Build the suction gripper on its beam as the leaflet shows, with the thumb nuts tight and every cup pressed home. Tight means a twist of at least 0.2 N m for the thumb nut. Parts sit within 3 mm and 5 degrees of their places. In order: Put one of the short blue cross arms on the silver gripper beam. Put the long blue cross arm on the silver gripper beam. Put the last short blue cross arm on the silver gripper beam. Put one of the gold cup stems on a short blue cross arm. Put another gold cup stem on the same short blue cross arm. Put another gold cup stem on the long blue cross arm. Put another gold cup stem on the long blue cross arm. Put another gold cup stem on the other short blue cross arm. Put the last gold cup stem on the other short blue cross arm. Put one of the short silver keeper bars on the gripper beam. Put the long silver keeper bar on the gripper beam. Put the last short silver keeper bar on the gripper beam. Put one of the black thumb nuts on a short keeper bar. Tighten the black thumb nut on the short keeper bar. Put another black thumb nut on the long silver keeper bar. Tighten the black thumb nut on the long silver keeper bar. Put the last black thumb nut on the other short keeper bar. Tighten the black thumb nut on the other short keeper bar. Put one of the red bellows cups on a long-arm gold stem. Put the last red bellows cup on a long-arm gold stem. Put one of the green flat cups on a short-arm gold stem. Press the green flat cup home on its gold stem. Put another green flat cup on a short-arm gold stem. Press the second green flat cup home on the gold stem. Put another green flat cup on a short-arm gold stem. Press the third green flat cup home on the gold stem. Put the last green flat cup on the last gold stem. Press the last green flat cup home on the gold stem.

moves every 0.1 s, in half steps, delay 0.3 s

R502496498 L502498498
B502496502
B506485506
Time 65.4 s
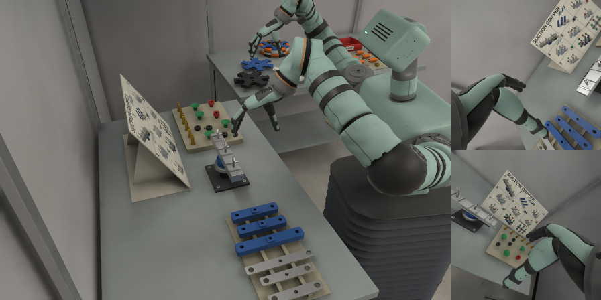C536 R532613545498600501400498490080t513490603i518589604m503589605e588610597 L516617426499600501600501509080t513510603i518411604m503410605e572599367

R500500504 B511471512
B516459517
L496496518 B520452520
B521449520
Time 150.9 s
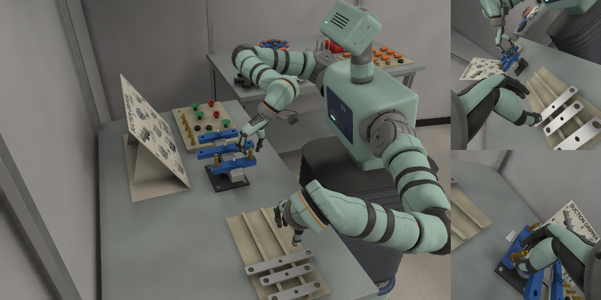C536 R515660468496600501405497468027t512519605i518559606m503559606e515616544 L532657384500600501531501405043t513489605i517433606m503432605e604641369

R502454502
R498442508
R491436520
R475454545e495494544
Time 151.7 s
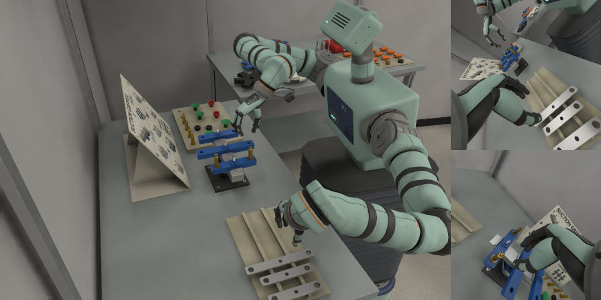C536 R509644477496600500405496468027t512519605i518559606m503559606e516609555 L532657384500600502531501405043t513489605i517433606m503432605e604641369

R446504587
R448506587e506544580
R446506587
R446506587
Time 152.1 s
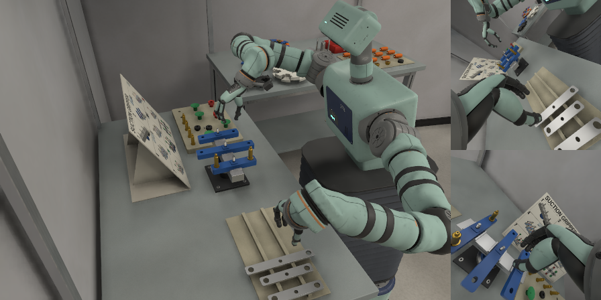C536 R496645496496600500405496468027t512519605i518559606m503559606e515615575 L532657384500600502531501405043t513489605i517433606m503432605e604641369

R446506587
R446506587
R446506585
R446506585
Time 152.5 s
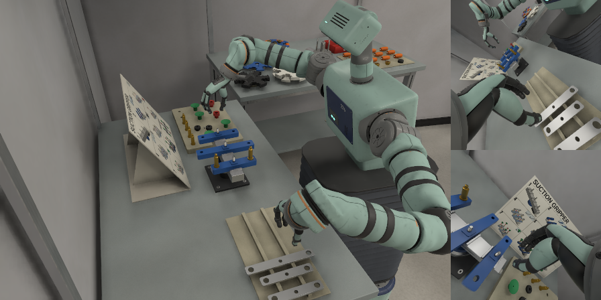C536 R486647512496600500405497468027t512519605i518559606m503559606e518622588 L532657384500600502531501405043t513489605i517433606m503432605e604641369

R446506587
R448504587502500498500
R448502585
R446504585e517522522
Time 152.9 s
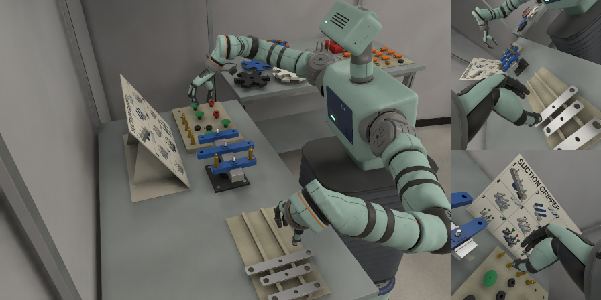C536 R472649534496600500405497468027t512519605i518559606m503559606e526628604 L532657384500600502531501405043t513489605i517433606m503432605e604641369

R446508585500502502500
R450520579
R454532569
R465546553
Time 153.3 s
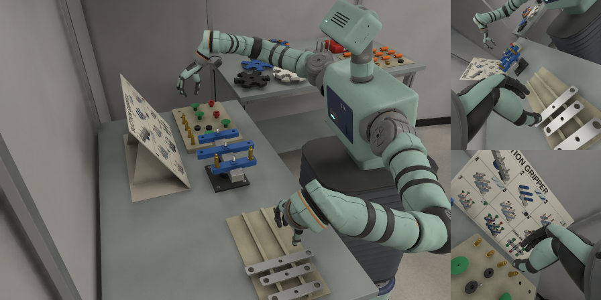C536 R461650550498600501405498468027t512519605i518559606m503559606e529631609 L532657384500600501531501405043t513489605i517433606m503432605e604641369

R481560535
R494564516
R500564504
R502558500
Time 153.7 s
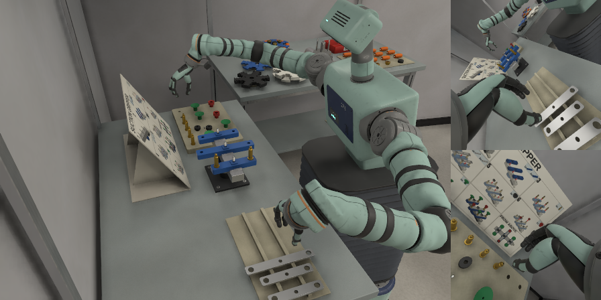C536 R452659564498600501405498468027t512519605i518559606m503559606e532635612 L532657384500600501531501405043t513489605i517433606m503432605e604641369

R504550500
R504538502
R502528502
R502522502
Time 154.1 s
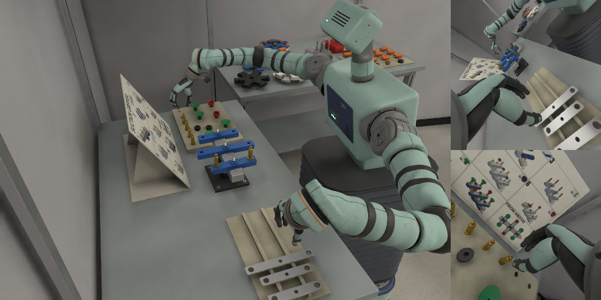C536 R451673565497600501405498468027t512519605i518559606m503559606e533642613 L532657384500600501531501405043t513489605i517433606m503432605e604641369

R502522500
R502522500
R502520502
R502516502
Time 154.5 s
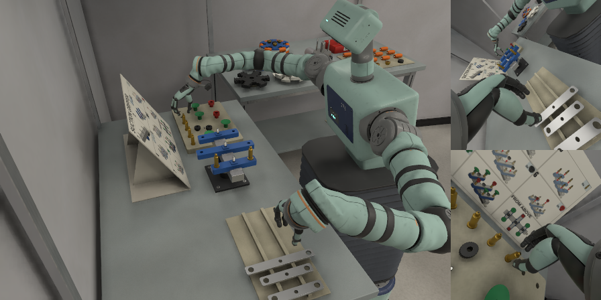C536 R451680565497600501405498468027t512519605i518559606m503559606e534645614 L532657384500600501531501405043t513489605i517433606m503432605e604641369

R502512502
R502506502
hold
hold
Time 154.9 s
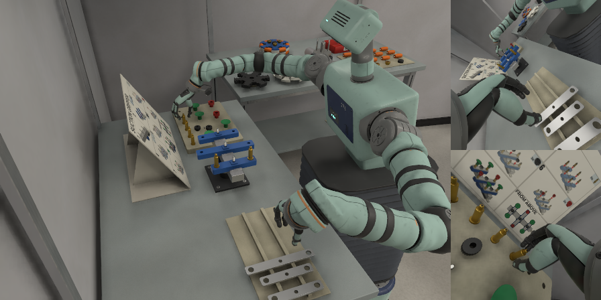C536 R451685565497600501405498468027t512519605i518559606m503559606e535648614 L532657384500600501531501405043t513489605i517433606m503432605e604641369

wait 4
R504496500
hold
hold
hold
Rt501506501i500497501m500496501
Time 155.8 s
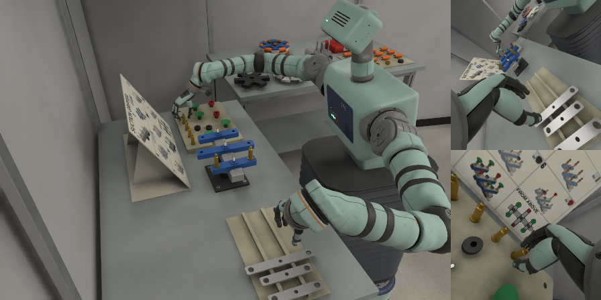C536 R451686565497600501405498468027t512519605i518559606m503559606e535648614 L532657384500600501531501405043t513489605i517433606m503432605e604641369

hold
Rt501507500i500497500
Rt501508499i500495499m500495500
Ri500495499m500495499
Rm500495499
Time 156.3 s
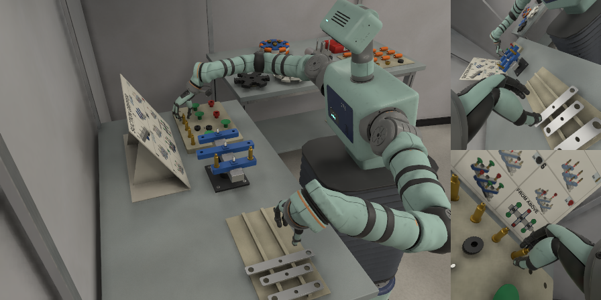C536 R451686565497600501405498468020t513524606i518557607m503556607e535648614 L532657384500600501531501405043t513489605i517433606m503432605e604641369

Ri500496500m500495499
hold
Rt500503499i500496499
Rt499505499i500494498m500498499
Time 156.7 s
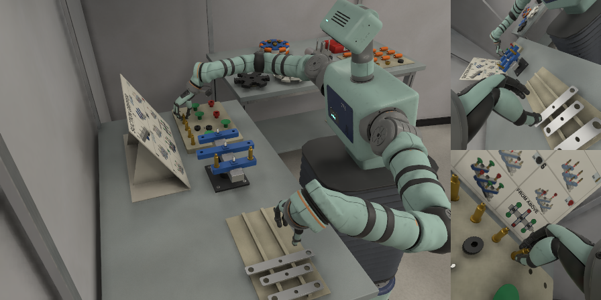C536 R451686565497600501405498468009t514530605i518552606m503550606e535648614 L532657384500600501531501405043t513489605i517433606m503432605e604641369

Rt499506499i500493498m500497499
Rt499507498
Ri499494498m500496498
R500492500t499506498m501497498
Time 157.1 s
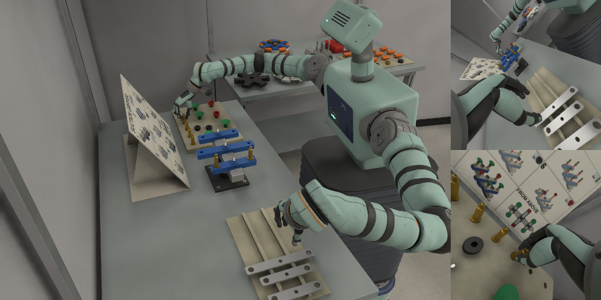C536 R451686565497600501405498468006t513530605i518549605m503548605e535648614 L532657384500600501531501405043t513489605i517433606m503432605e604641369

R500486500
R502482500
R502480502
R502480502t500503499i500501500m499501501
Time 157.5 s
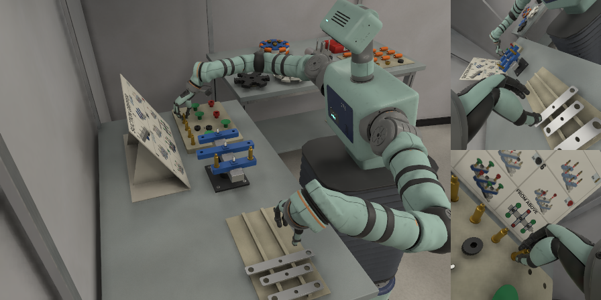C536 R451685565497600501405498468006t512529605i518548605m504547605e535648614 L532657384500600501531501405043t513489605i517433606m503432605e604641369

R502476502t500505498
R502468500t500506498i500501500m499501501
R502460500t501507498
R502448502i499497500m500498500
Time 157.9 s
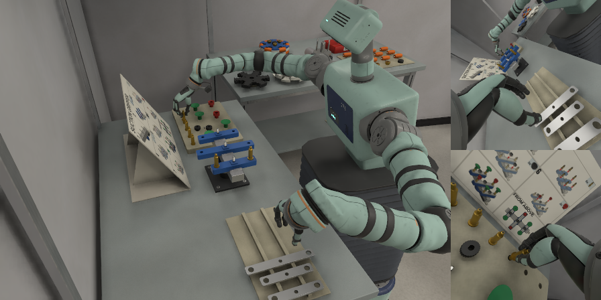C536 R451681565497600501405498468007t512529605i518550605m503548605e535646614 L532657384500600501531501405043t513489605i517433606m503432605e604641369

R500432502t501505499i499495499m501496498
R500422500
R502416496
R508414488t500499500m500499499
